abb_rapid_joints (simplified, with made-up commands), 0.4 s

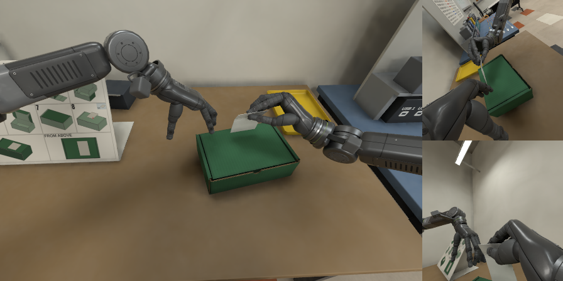R joints 109 56 -124 103 63 44 63, 527 -102 972, 6 96 -26, 65 16 74, 0, tips 15 42 124, 20 53 126, 4 51 124, -13 47 121, -28 49 109. L joints 110 36 -92 93 114 -62 -18, 510 52 929, -9 1 -100, -27 96 4, 93, tips 15 7 125, 21 -101 126, 4 -101 125, -13 -102 122, -28 -101 104. Torso joints 180. Base. Head 0 37. Camera 164 -1 1262, 69 0 -73, 0 -100 0
T_ROB_R: MoveAbsJ [108.8,56.5,-123.6,102.8,63.1,44.2,63.3], v10, fine, tool0;
T_ROB_R: g_MoveTo 0.0;
T_ROB_R: Set_thumb [14.6,42.3,123.9];
T_ROB_R: Set_index [20.1,52.9,126.1];
T_ROB_R: Set_middle [4.1,50.9,123.7];
T_ROB_R: Set_ring [-12.6,46.7,120.9];
T_ROB_R: Set_little [-27.8,49.5,109.4];
T_ROB_L: MoveAbsJ [110.2,35.6,-91.6,92.5,114.0,-62.1,-18.4], v10, fine, tool0;
T_ROB_L: g_MoveTo 93.0;
T_ROB_L: Set_thumb [15.3,7.2,124.5];
T_ROB_L: Set_index [21.0,-100.6,125.8];
T_ROB_L: Set_middle [4.1,-101.0,124.8];
T_ROB_L: Set_ring [-12.5,-101.6,121.8];
T_ROB_L: Set_little [-28.0,-101.1,104.1];
Set_torso [180.4];
Set_base [0.0,0.0,0.0];
Set_head [0.1,36.9];

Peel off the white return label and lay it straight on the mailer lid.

T_ROB_R: MoveAbsJ [108.0,54.5,-123.8,100.0,62.0,45.9,65.1], v30, fine, tool0;
T_ROB_R: Set_thumb [13.1,66.4,112.4];
T_ROB_R: Set_index [19.2,32.2,116.3];
T_ROB_R: Set_middle [4.3,48.1,122.4];
T_ROB_R: Set_ring [-11.4,41.7,118.5];
T_ROB_R: Set_little [-27.7,49.7,109.4];
T_ROB_L: MoveAbsJ [110.2,35.6,-91.6,92.5,114.0,-62.1,-18.5], v10, fine, tool0;
T_ROB_L: g_MoveTo 93.3;
T_ROB_L: Set_thumb [15.2,7.5,124.7];
T_ROB_L: Set_index [21.0,-100.8,125.7];
T_ROB_L: Set_middle [4.1,-101.7,124.9];
T_ROB_L: Set_ring [-12.6,-101.4,121.8];
T_ROB_L: Set_little [-28.0,-101.7,103.8];
Set_base [-0.1,0.0,0.0];
